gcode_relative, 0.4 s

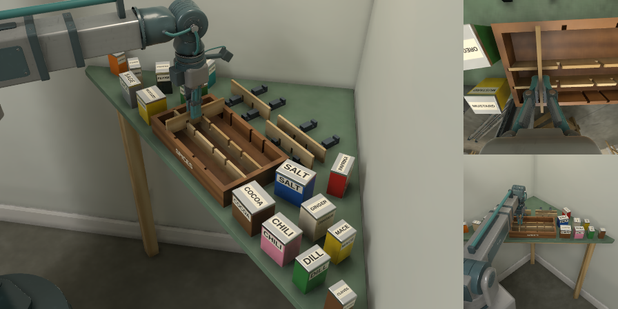R 569 313 72, 1 0 -100, 69 -72 0, 5. Camera 782 -543 711, -11 74 -66, 99 14 0

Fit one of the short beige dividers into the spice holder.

G91 G1 X0.0 Y0.5 Z-7.9 A0.0 B0.0 C0.0 S0.0
